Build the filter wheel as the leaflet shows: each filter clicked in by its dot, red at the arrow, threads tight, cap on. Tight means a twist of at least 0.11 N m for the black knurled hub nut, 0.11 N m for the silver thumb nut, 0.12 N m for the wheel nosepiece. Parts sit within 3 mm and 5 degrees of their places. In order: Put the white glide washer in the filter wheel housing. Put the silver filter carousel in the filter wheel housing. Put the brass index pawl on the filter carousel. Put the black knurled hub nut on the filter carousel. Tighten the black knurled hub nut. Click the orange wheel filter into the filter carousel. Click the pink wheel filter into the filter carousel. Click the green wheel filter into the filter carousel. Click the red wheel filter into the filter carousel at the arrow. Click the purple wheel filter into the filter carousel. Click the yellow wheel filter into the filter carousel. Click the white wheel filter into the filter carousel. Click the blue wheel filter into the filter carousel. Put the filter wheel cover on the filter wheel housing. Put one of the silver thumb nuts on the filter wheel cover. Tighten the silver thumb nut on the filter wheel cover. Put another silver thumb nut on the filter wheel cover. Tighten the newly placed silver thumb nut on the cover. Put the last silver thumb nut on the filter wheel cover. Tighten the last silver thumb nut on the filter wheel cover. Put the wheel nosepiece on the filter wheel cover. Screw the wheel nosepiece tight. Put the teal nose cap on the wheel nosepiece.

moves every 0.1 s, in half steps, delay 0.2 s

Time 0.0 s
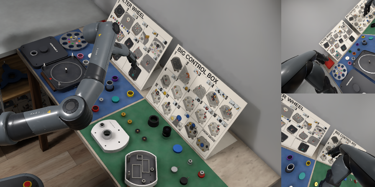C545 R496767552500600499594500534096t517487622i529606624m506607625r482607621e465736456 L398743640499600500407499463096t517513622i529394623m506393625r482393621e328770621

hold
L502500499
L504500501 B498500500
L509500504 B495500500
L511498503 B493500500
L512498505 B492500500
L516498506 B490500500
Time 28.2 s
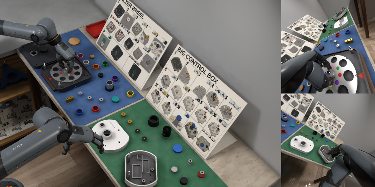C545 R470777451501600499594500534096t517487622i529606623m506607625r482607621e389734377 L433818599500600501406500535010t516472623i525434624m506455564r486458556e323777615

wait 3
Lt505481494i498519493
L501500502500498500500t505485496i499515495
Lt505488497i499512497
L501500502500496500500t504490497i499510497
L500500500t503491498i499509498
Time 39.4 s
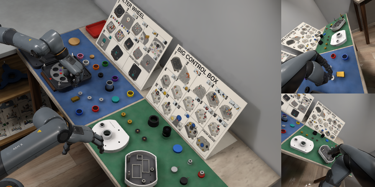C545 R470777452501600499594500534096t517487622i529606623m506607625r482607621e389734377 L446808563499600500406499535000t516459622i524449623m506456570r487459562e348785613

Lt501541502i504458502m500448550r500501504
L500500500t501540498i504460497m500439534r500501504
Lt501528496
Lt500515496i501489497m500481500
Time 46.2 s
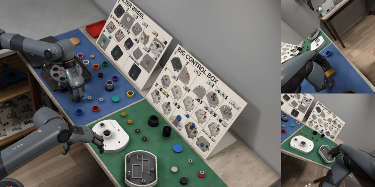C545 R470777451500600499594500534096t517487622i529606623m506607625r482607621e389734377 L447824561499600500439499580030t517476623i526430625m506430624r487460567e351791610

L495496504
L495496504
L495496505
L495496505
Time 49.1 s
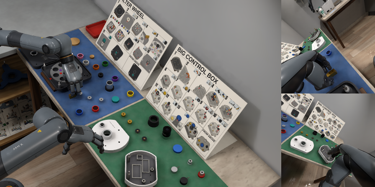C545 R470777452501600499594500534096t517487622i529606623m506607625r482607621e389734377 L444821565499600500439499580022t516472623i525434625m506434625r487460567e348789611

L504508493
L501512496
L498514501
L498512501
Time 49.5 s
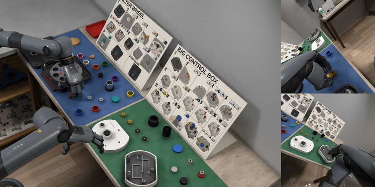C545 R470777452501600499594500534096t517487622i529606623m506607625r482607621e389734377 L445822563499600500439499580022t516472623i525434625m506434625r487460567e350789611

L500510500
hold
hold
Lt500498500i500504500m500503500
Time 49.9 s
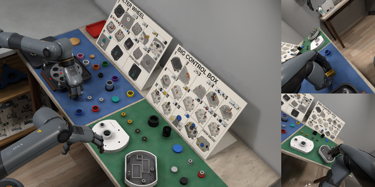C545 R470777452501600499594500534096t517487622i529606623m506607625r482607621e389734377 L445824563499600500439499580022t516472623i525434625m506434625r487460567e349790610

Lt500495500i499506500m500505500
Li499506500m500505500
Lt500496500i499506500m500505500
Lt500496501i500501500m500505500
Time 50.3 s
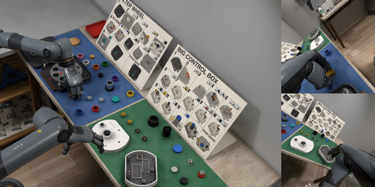C545 R470777452501600499594500534096t517487622i529606623m506607625r482607621e389734377 L445824563499600500439499580015t516469623i525438625m506437625r487460567e349790610

Lt500501500m500506499
Lt501497499i500504499m500502499r500500499
Lt501492497i499507498m500502498r500500497
Lt501487496i499508498m500503498
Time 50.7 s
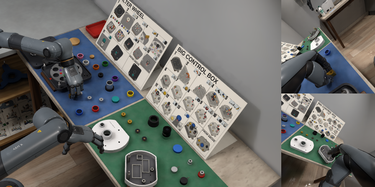C545 R470777451501600499594500534096t517487622i529606623m506607625r482607621e389734377 L445824563499600500439499580011t516468624i525440625m506442625r487460567e349790610

Lr500500497
Lm500505498r500500497
Lr500500497
Lr500500497
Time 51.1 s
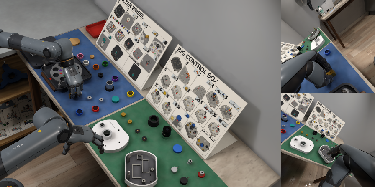C545 R470777451501600499594500534096t517487622i529606623m506607625r482607621e389734377 L445824563499600500439499580009t516466623i525442625m506441624r487460563e349790610

hold
L500498500t502490497m500504498r500499497
L500496500t502491498
L500494500i500506498m500503499r500499498
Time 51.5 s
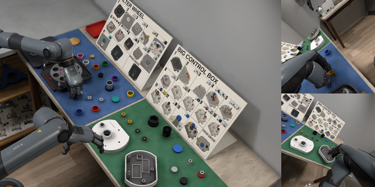C545 R470777452501600499594500534096t517487622i529606623m506607625r482607621e389734377 L445824563499600500439499580008t516467623i524442625m506441624r487460560e349790610

L499492498t501491498r500499498
L499490498r500499499
L502488499t501492497r500499499
hold
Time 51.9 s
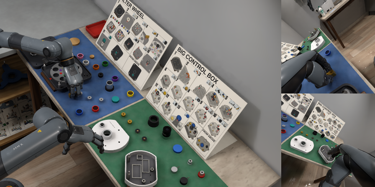C545 R470777452500600499594500534096t517487622i529606623m506607625r482607621e389734377 L445823563499600500439499580009t516467624i524442625m506441625r487458557e349790610

hold
Li500505498
hold
hold
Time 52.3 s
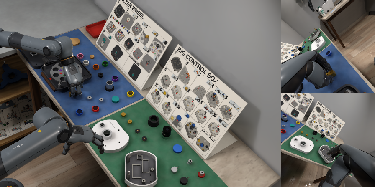C545 R470777452500600499594500534096t517487622i529606623m506607625r482607621e389734377 L445822563499600500439499580009t516467623i524442625m506441625r486457556e350790610

hold
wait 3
L500496500500498500500
L500488500500494500500
L502478499500492500500
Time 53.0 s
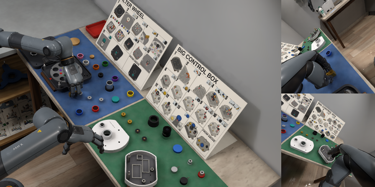C545 R470777452500600499594500534096t517487622i529606623m506607625r482607621e389734377 L445822563499600500439499579009t516467623i524442625m506441625r486457556e350790610

L502472499500490500500
L501472502500486500500
L501474504500482500500
L504478507500478500500
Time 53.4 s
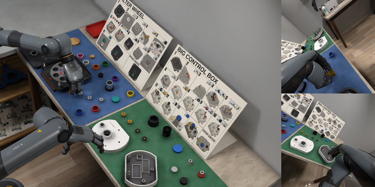C545 R470777452500600499594500534096t517487622i529606623m506607625r482607621e389734377 L445817563499600500434499575009t516467623i524442625m506441625r486457556e350788611

L505482511500474500500
L505486511500472500500
L506490513500470500500
L508494512500470500500
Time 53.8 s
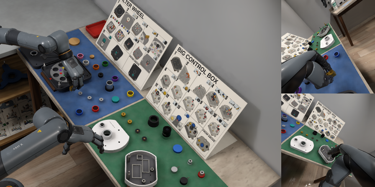C545 R470777452500600499594500534096t517487622i529606623m506607625r482607621e389734377 L446813565499600500422499562009t516467623i524442625m506441625r486457556e348786612

L508496512500470500500
L506496513502470499500
L506496515502470499500
L506496515500468500500
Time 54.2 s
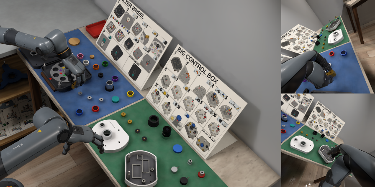C545 R470777452500600499594500534096t517487622i529606623m506607625r482607621e389734377 L448812567499600500410499543009t516467623i524442625m506441625r486457556e347786612

L506498515500468500500
L506498515500470500500e499496502
L508498514500470500500
L509498516502470499500
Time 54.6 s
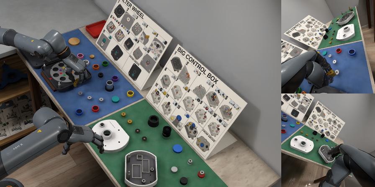C545 R470777452500600499594500534096t517487622i529606623m506607625r482607621e389734377 L449811570499600500402499520009t516467623i524442625m506441625r486457556e346786613

L506498515502470499500
L506498513500470500500
L506498513500468500500
L506500515500470500500
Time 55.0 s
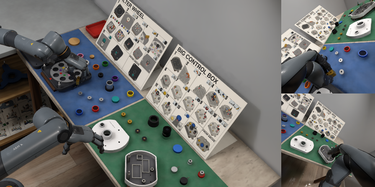C545 R470777452500600499594500534096t517487622i529606623m506607625r482607621e389735377 L451811574499600500400499497009t516467623i524442625m506441625r486457556e347786612

L507500517500470500500
L505498517502468499500
L504498515502468499500
L506498513500470500500
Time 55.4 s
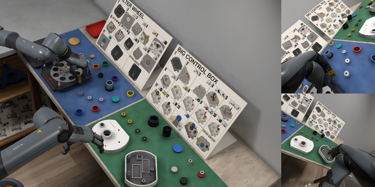C545 R470777452501600499594500534096t517487622i529606623m506607625r482607621e389735377 L452811577499600499403499474009t516467623i524442625m506441625r486457556e350787612

L506498515500470500500
L504500515500470500500
L505502517500470500500
L505500517502470499500
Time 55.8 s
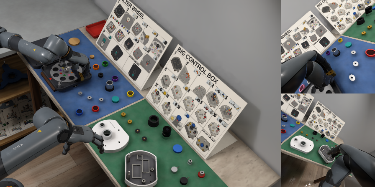C545 R470777452501600499594500534096t517487622i529606623m506607625r482607621e389735377 L453810580499600499412499452009t516467623i524442625m506441625r486457556e353788610

L504498515502470499500
L504500515500470500500
L505500517500470500500
L503500520500470500500
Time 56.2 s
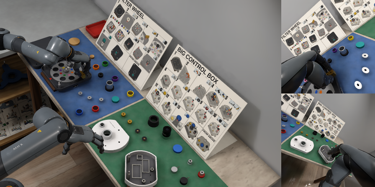C545 R470777452501600499594500534096t517487622i529606623m506607625r482607621e389735377 L454811584500600499425499433009t516467623i524442625m506441625r486457556e357789609

L503498518500470500500e519496493
L503500518500468500500
L503500518500468500500
L504502515501470502500t502492499
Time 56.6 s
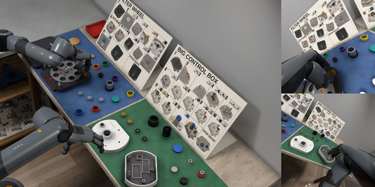C545 R470777452501600499594500534096t517487622i529606623m506607625r482607621e389734377 L455811588500600499443499418009t516467623i524442625m506441625r486457556e361790607

L505504517502470501500
L504504515502472499500
L504506513500476500500
L503506510500478500500
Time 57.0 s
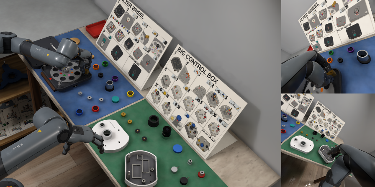C545 R470777452501600499594500534096t517487622i529606623m506607625r482607621e389734377 L456811592500600499463499407009t517467624i524442625m506441625r486457556e366790604

L502506508500480500500
L501506504500482500500e511498495
L501506502500486500500e508494498
L499508502502488499500e504494499
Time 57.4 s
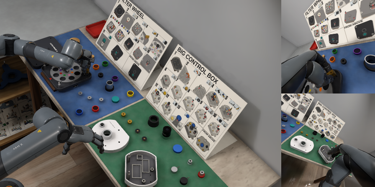C545 R470777452501600499594500534096t517487622i529606623m506607625r482607621e389734377 L457813594500600499479499402009t517467624i524442625m506441625r486457556e369791601

L498512501500490500500e502494501
L498510501500494500500e501496502
L498504501e501496502
L498500501500498500500
